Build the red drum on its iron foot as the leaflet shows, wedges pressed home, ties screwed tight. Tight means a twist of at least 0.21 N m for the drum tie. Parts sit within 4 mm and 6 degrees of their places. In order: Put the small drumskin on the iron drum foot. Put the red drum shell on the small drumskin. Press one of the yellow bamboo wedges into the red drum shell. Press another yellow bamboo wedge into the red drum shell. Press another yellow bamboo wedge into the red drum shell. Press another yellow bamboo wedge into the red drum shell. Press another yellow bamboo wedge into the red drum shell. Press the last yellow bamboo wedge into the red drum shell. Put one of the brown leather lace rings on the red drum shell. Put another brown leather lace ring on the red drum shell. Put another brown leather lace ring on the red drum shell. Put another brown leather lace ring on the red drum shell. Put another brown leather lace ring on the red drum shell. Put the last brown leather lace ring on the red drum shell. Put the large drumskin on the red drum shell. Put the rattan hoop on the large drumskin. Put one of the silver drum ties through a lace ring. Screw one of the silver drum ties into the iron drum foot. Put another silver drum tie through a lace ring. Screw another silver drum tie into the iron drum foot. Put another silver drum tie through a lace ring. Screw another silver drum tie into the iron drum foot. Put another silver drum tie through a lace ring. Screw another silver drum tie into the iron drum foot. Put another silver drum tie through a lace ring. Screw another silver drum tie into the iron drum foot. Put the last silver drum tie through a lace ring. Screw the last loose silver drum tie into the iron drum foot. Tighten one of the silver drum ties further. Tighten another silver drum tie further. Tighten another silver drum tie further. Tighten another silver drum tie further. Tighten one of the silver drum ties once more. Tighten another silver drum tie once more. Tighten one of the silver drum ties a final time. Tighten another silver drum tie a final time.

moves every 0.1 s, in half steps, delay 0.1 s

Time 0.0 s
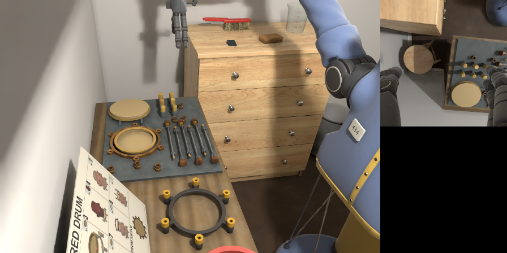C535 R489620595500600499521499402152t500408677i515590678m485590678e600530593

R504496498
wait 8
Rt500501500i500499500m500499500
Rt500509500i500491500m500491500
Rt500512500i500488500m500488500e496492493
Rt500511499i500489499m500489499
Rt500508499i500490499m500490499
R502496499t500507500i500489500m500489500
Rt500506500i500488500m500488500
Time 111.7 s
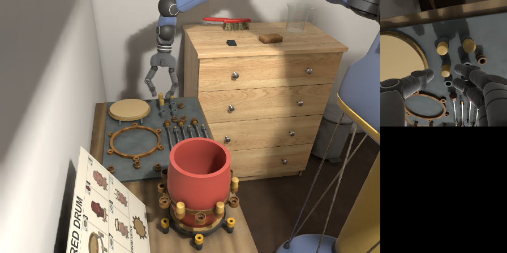C535 R472670554492596474600507497036t500470677i515529679m485528678e574544611

hold
R502512499t500509500i500490500m500492500
R502526499t500513500i500487500m500488500
R504532498t500513499i500487499m500488500
R504528498500500500500t500503499i500497499m500498500
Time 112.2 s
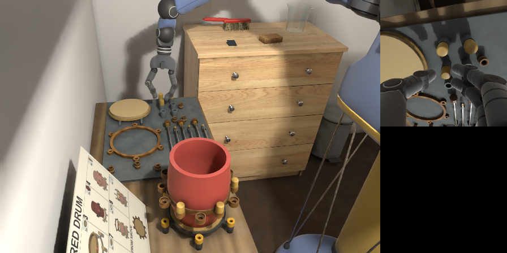C535 R472674554493596475600507497018t500479677i515520679m485521678e572545610

R502516499t500503498i500497498m500497498
Rt500503498i500498498m500496498
Rt500506498i500495499m500494498
Ri500496499
Rt500506498i500496499m500493498
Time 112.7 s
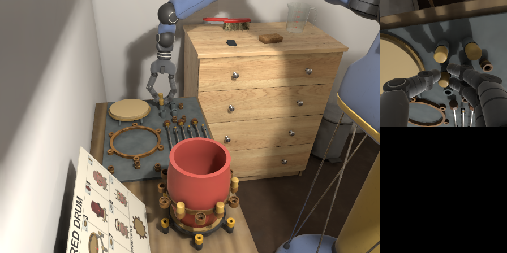C535 R472678554493596474600507497011t500484675i515514677m485520678e571546610

R502492499t500505499
R504474498t500501500i500501501m500494499
R504456498
R504448498t500502499
R504452498t500503499i500499500m500494498
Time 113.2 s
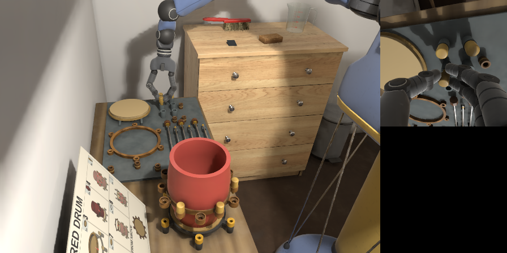C535 R472672554492596474600507497010t500483676i515513677m485520678e574545611

R502470499t500504499
R501488497t500505499m500493498
Rt500504499m500494498
hold
hold
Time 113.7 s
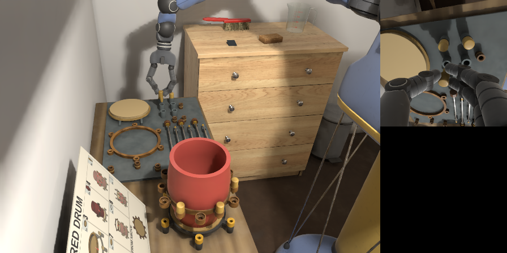C535 R472667554493596474600507497009t500484676i515512677m485520678e575544611

hold
R504496500
hold
hold
hold
R514490475t500505498i500499499m500492497
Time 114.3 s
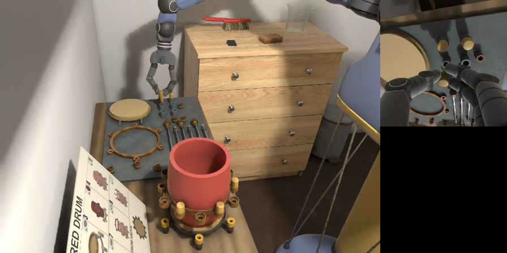C535 R473667554493596474600507497009t500484676i515512677m485520678e575545611

R525484447t500506498
R535480424500502500500i500498500e496496497
R541476409i500499500m500491497e493494495
R544474401500502500500e488494495
R544476401e482492491
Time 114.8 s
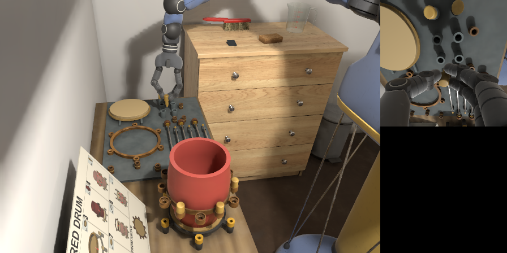C535 R481663534492597475600507496008t500484676i515510676m485520678e574544611

R545476403
R546478405499502498500
R545476403t500506498
R544474401t500505498
R543474404498502501500e467488479
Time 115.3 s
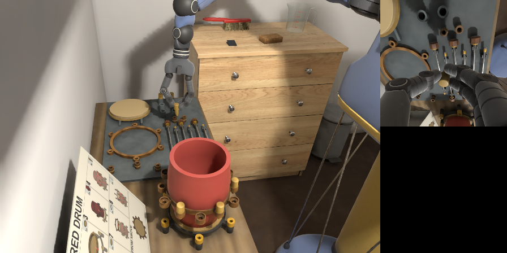C535 R492657508492597475600507494008t500485676i515510676m485520678e567541607

R545476403e459482472
R545474403
R544474401499502498500m500492497
R545478403m500491497
R545476403e441484451
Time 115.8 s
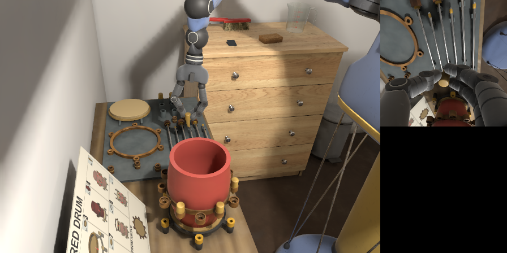C535 R503651482492597475599507492008t500485676i515510676m485520678e552537597

R545476403e439480446
R544476401500502500500e435482439
R545476403e434482433
R546476402t500506498i500499500m500490497e433482426
R545474403t500508497i500498499m500489496e435480421
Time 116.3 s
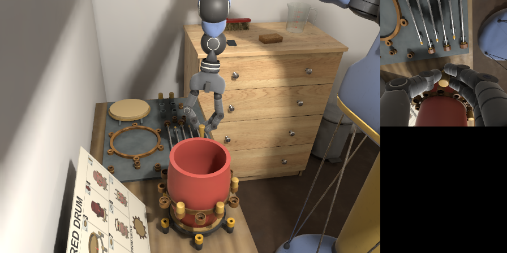C535 R515645455491597476599507491008t500485676i515510676m485520678e533531578

R543478404499502498500t500505498i500501500m500491497e437480416
R535486410e443486419
R523498418i500501500e449500423
R509512439e465510448
R497520463498500501500
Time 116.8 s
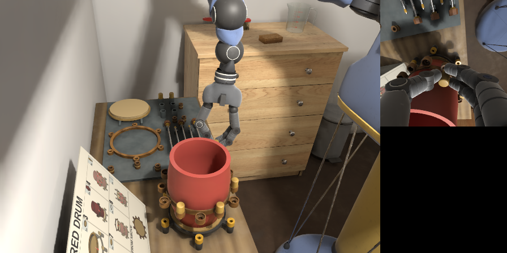C535 R522644433492597476599506490008t500485676i515510676m485520678e517527555

R497514486
R500502496
hold
hold
hold
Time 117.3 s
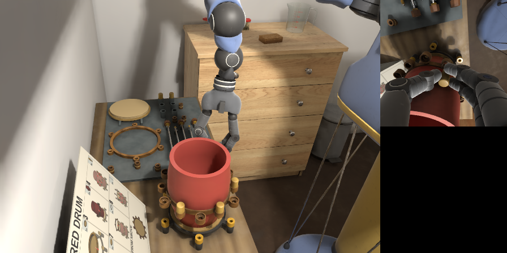C535 R521646431492597475599506490008t500485676i515510676m485520678e515529553

hold
R502498499
R500498500
hold
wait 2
R505508497501500506500
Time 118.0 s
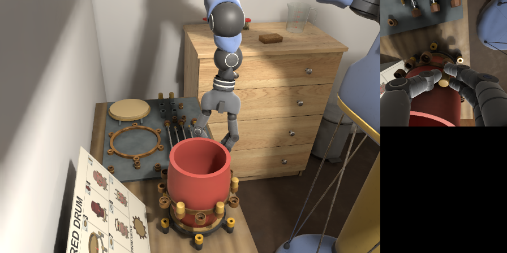C535 R520646431492597475599506490008t500485676i515510676m485520678e516529554

R508518498504500512500
R507526496
R505532497502500504500
R504530500
R503524501
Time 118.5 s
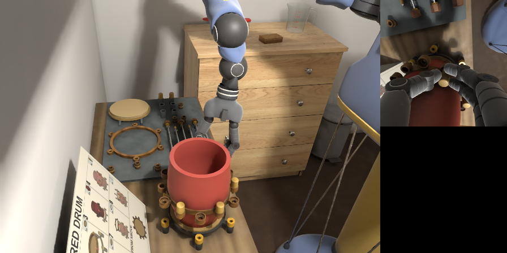C535 R521654431486596477599512490008t500485676i515510676m485520678e513534550

R502518499
R501514497e502510508
hold
Rt500507498i500498500m500490497
R504498498t500509496i500497499m500488496
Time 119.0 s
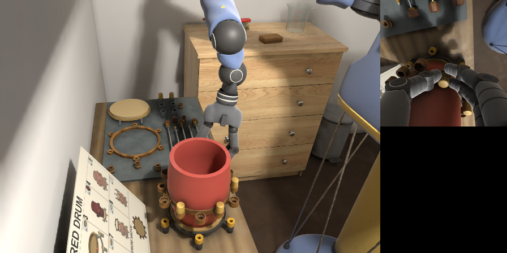C535 R521656431486596477599512490007t500485676i515510676m485519678e513535550

R504494498t500511496i500496499m500487496
R501494497t500512495i500496498m500486495
Rt500507497i500501500m500490497
Rt500505498i500503501m500491497
Rt500506498m500489497
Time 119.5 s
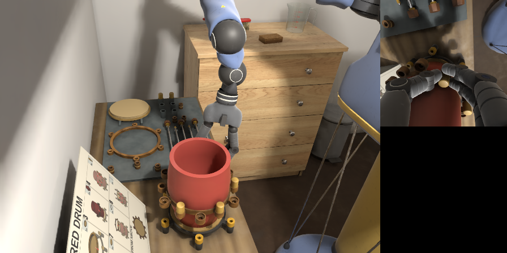C535 R521656431486596477599511490006t500485676i515507675m485519678e513535550

Rt500505498i500500501m500492497
Rt500502499i500499499m500497499
Rt500499500m500501500
R504494498t500498500i500501499m500502500
Rt500497500i500503500m500503500
Rt500496500i500505501m500504500
Rt500487500i500516503m500509500
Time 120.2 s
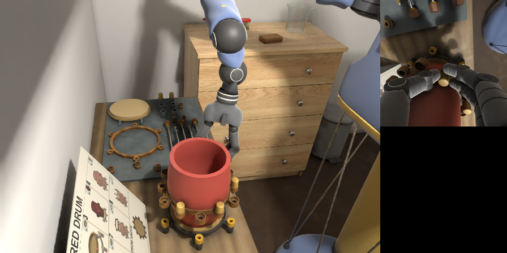C535 R521656431486596477599512490013t500481676i515510675m485523679e513535550

Rt500489500i500516502m500506499
Ri500514502
hold
R502494499i500504501
R505474504
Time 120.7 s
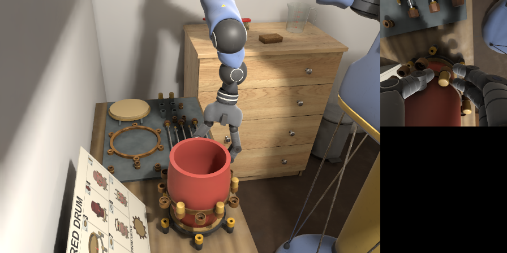C535 R521655431486596477599512490035t500470676i515527677m485529678e513535550

R505456518500498500500
R493462548500490500500m500499500
R483484581500482500500e571500616
R472500600499476498500e587512626
R468506604499476498500e592520619
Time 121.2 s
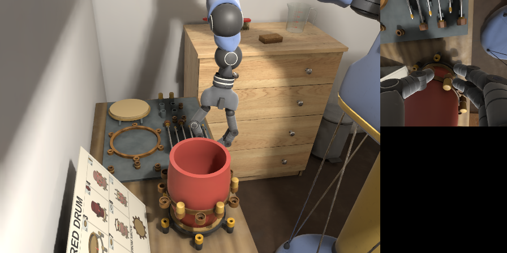C535 R518649447489596475599512502035t500470676i515528678m485528678e526532571

R467510602501476497500e591522611
R466510601502474499500e586520593
R466510601502474499500e583518583
R467510602500476500500e583516574
R467508602500476500500e574512561
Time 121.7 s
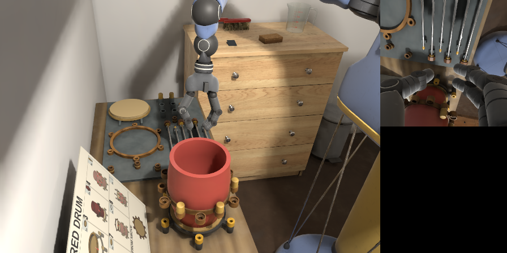C535 R508652476496596473596511525035t500470676i515528678m485528678e549537594

R468512604502474499500e564514550
R467510602502474499500e554510540
R467510602502476499500
R467510602502476499500
R468512604502476499500
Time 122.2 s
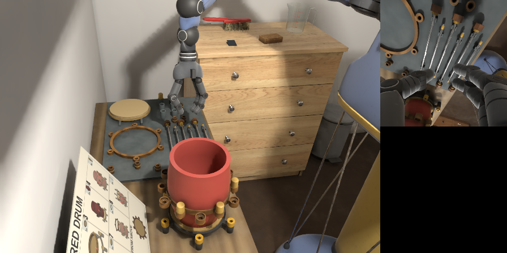C535 R499656504504596472588510547035t500470676i515528678m485528678e564539605

R467510602502476499500
R467510602503474501500e518500509
R469510601503474501500e507494501
R468506604504474500500e504496503
R467506602504474498500
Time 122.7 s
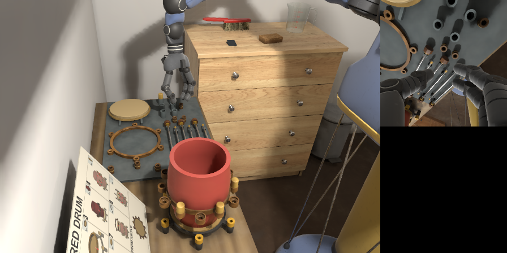C535 R491659533510596474575510566035t500470676i515528678m485528678e569540608

R469512601504474498500
R467510602504476500500
R468512600503476501500
R470516594503476501500e469496480
R475520583504478500500e463492476
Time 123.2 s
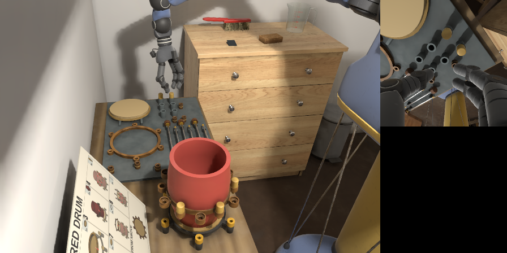C535 R482664561517596478557509581035t500470676i515528678m485528678e566540607

R484528548504486500500
R495534516
R501522502
hold
hold
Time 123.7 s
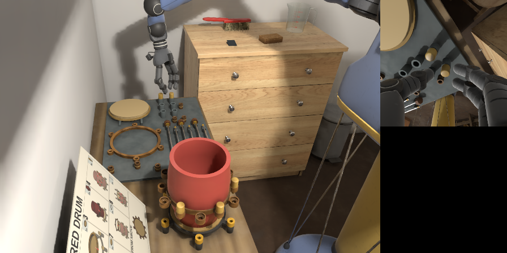C535 R480670568518596480552508585035t500470676i515528678m485528678e562540604

hold
hold
hold
R501512497t500508500i500492500m500493500
R501528497t500511500i500489500m500489500
R504532498t500511500i500488500m500489500
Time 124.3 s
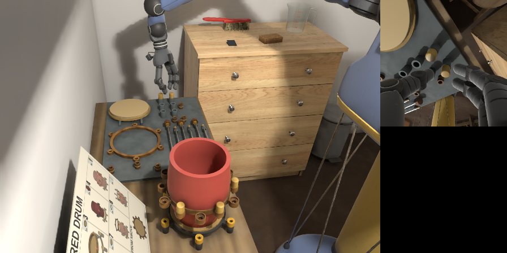C535 R480673567518596480552507585028t500474676i515525678m485525678e561541603

R502528499498502501500t500501500i500499500m500500501
R501514497t500501499i500499499m500499499
R503502496500500500500t500502498i500499498m500497498
Rt500506498i500495499m500494498
Rt500506498i500496499m500494498
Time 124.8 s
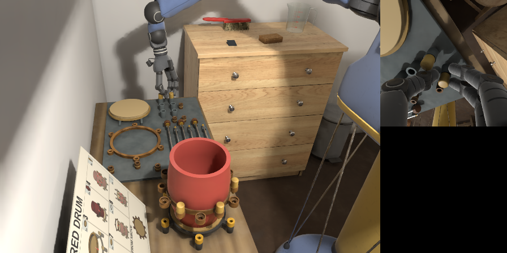C535 R480678567519596480553508585015t500481675i515517677m485521678e560543603

Rt500505499i500496499m500494498
R502492499t500504499i500497499m500493498e497512499
R502476499t500505499m500492498e503510505
R504456498t500503499i500499500
R503448496t500501500i500502501m500495499
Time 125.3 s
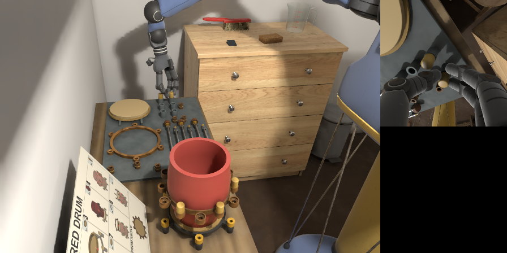C535 R480675567518596480553508585009t500485675i515512676m485520678e562543604

R504452498
R502470499t500501500
R502488499i500500501
Rt500502499
Rt500503499i500499500
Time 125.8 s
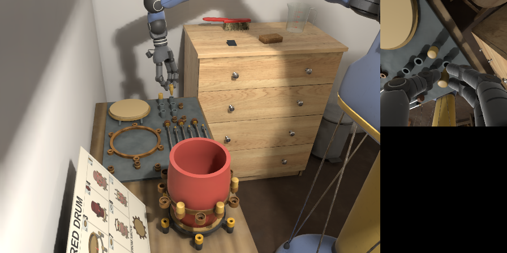C535 R480667567518596480553508585011t500483675i515514677m485519678e563542605

R502494495t500504499i500498499m500494498
R505490470t500506498i500497499m500492498
R507484440i500497499
R509480412500502500500t500506498
R511478398i500498499m500491497
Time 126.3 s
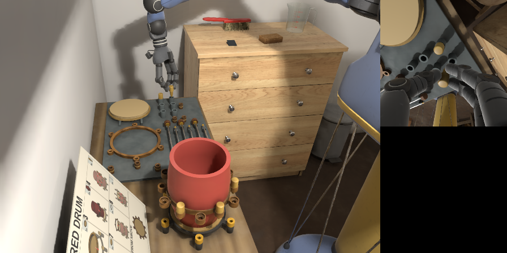C535 R480666559518596480553508585008t500485675i515511676m485520678e562541604

R511476391m500490497e474492484
R511476389500502500500t500506498i500498500e469490480
R511474389t500508497i500497499m500488496e465490475
R511474391t500507497i500498499m500489496e465494475
R511474389497502499500t500505498i500501500m500490496e459490469
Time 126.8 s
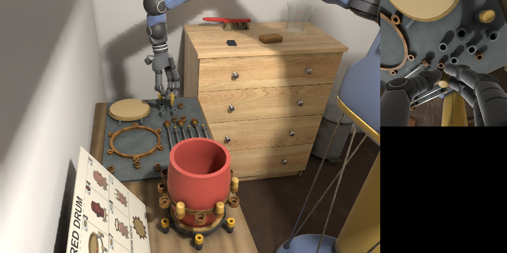C535 R482660530518596480554507584006t500486675i515509675m485520679e554539598

R511476389t500506498i500501500m500489496
R511474389498502501500t500508497i500499500m500488496
R513478390500502500500t500510496i500497499m500486495
R511474391t500508497i500498500m500488496e453492457
R511476389t500503499i500502501m500490497e451490453
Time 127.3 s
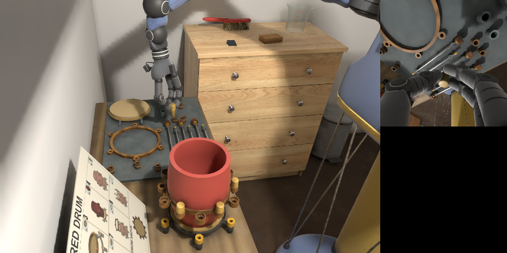C535 R485654500518596480556507583005t500486675i515507675m485520679e542536588

R512474388498502501500e452492450
R511474391t500504499e452492446
R513476390500502500500t500504499i500502501m500491497e450494447
R514478392499502498500t500505498i500501500e450496438
R511474389t500504498i500501500m500492497
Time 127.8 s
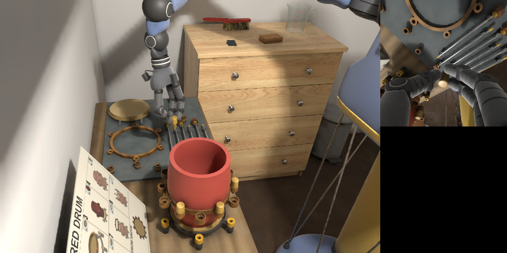C535 R487648470517596480557507582007t500485676i515510676m485519679e528533572

R511478391498502501500
R511474391
R512478393500502500500e454492427
R513486399500502500500t500505498m500491497e457492425
R515496407
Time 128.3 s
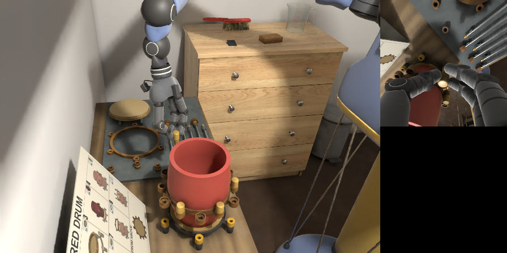C535 R489643441518596480558506581008t500485675i515510676m485519679e515531552

R519510436t500506498i500499500m500490497
R518518464t500505498m500491497
R512514485t500507497i500498499m500489496
Rt500505499i500500501m500491497
hold
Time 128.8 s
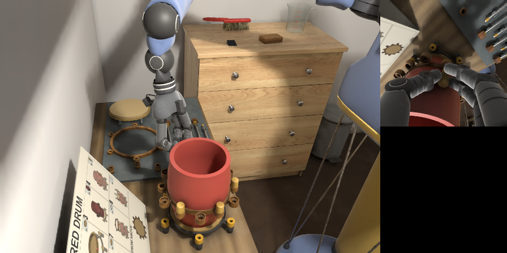C535 R492646429517596480558506581007t500485675i515509676m485519679e511533545

Ri500501501
R504498498498500501500t500504498
R503506501494500501500m500492497
R502516504490500503500t500503499i500501500
R502526504493500504500
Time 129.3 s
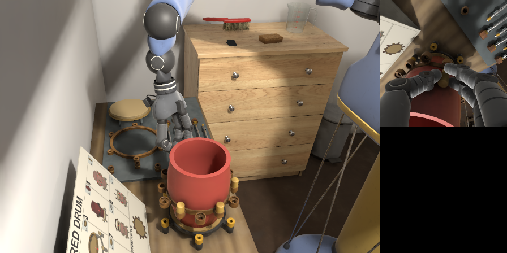C535 R492647429517596477558509581008t500485676i515510677m485519679e512536549

R503532501
R504530498t500505498
R504524498
R504518498
R502512499
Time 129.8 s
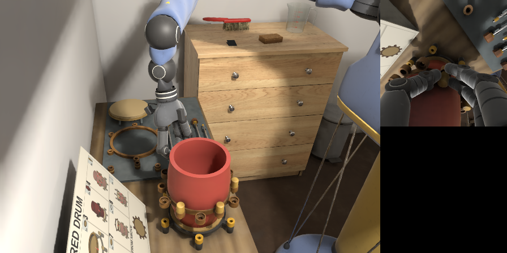C535 R492655430516595475558512581008t500484676i515511677m485519679e512541549

R502506499
Rt500506498i500498499m500490497
R503496496t500508497i500496498m500489497
R503492496t500510496i500495498m500488496
R503492496t500511496m500486496
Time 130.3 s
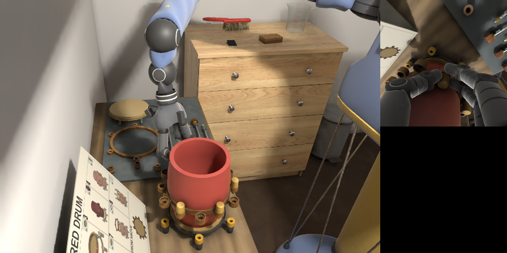C535 R492656430516595475558512580006t500486675i515509676m485519678e512541549

Ri500496499m500485495
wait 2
Rt500507497i500501500m500489496
Rt500502499i500501500m500496499
R502494499t500499500i500502500m500501500
Rt500498500i500503500m500502500
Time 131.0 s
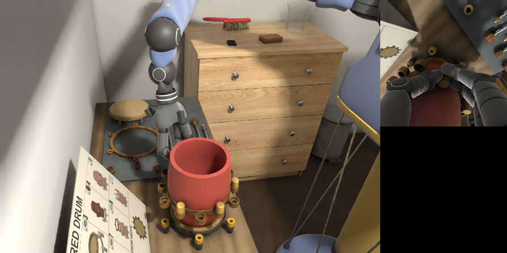C535 R492656430516596475558512581004t500486676i515505674m485520679e512540549

Rt500497500i500504501m500503500
Rt500496500i500505501m500504500
Rt500486500i500517502m500510499
Ri500518502m500506499
Ri500515502m500503499
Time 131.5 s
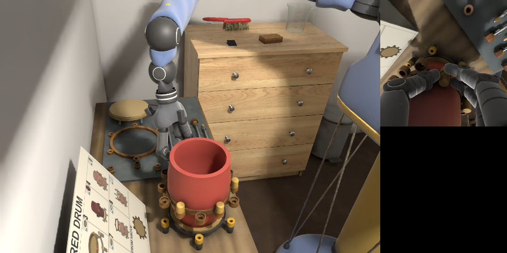C535 R492655430515595475558512580023t500476676i515516676m485528679e512540549

Rt500497501i500508502
R502494499m500499500
R500474504e505484509
R497456515i500501500e510472515
R489462544500492500500
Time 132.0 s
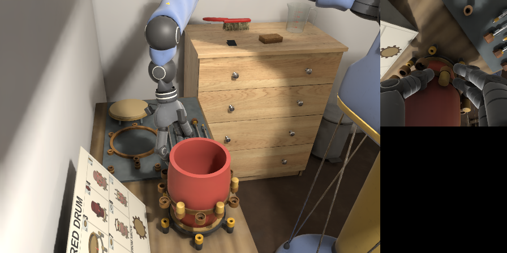C535 R492652431515595474558512580035t500470677i515527678m485529678e513537551

R486482574500486500500
R483500594502482499500
R482508601502480499500
R481510599502478499500e531492547
R482510601502478499500e529490539
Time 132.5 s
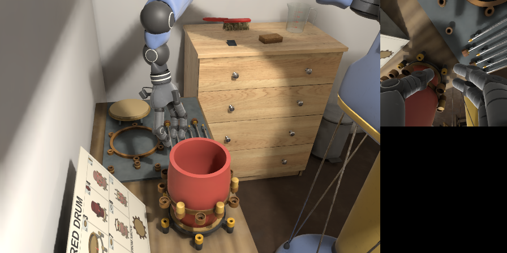C535 R487650453519595477546512588035t500471677i515528678m485528678e522535565

R481508599503480501500
R483508599503480501500
R482510601504478500500
R482512601504478500500e521494528
R479512600503480501500e522494525
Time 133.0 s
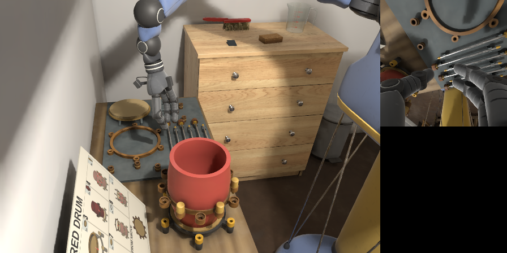C535 R482654481523596482528511595035t500471677i515528678m485528678e530533575

R480510602503480501500e521496523
R482510601504480500500e516500519
R481508599503480501500e515496517
R483510599503478501500
R484510600503478501500
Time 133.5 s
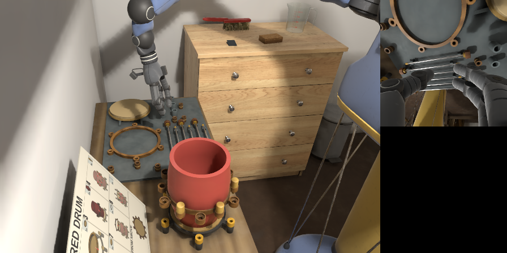C535 R477658509525596487509511599035t500471677i515528678m485528678e536532582

R484510600503480501500
R482510601503480501500
R481508599504478503500e505500504
R484510600505478502500e500498500
R484508600504480500500
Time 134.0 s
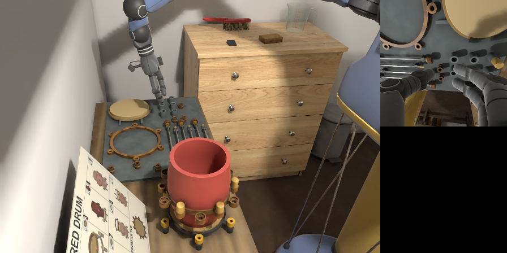C535 R472661537526596493489510599035t500471677i515528678m485528678e540532586

R483510599503480501500
R484516591504480503500
R486522579504484503500e492510493
R492528547503490501500e487510488
R499532516
